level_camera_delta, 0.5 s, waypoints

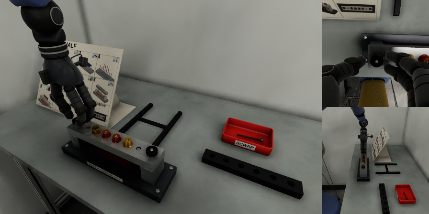R -252 307 433, 0 100 0, 87 0 -50, 38, tips 0 -31 177, 15 29 178, -15 30 178. Base. Camera 435, 0 54 84, 100 1 0

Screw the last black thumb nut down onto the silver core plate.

R500500497500388500501t500500500i500501500m500500500 B500500500
